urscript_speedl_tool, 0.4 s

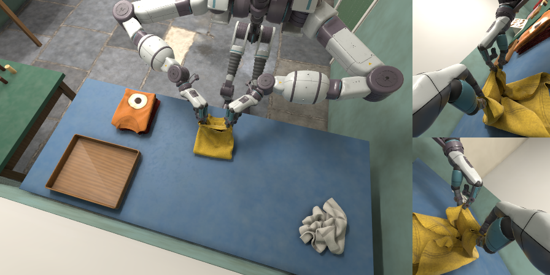R -43 926 489, 10 81 -58, 58 -52 -63, 0, tips 23 48 152, 26 67 154, 9 55 78. L 100 928 470, -28 81 -51, 77 51 40, 0, tips 22 -49 152, 25 -68 154, 9 -56 79. Base. Camera 1053, -2 92 40, 100 2 0

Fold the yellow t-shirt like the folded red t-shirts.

speedl(in_tool([0.048, -0.062, 0.036, -0.13, -0.13, -0.03]), a=5) # right
rq_move(255) # right
set_thumb([0.000, 0.000, 0.000]) # right
set_index([0.000, 0.000, 0.000]) # right
set_middle([0.000, 0.000, 0.000]) # right
speedl(in_tool([0.051, 0.060, 0.034, 0.12, -0.12, 0.03]), a=5) # left
rq_move(255) # left
set_thumb([0.000, 0.000, 0.000]) # left
set_index([0.000, 0.000, 0.000]) # left
set_middle([0.000, 0.000, 0.000]) # left
set_base([0.000, 0.000, 0.000])
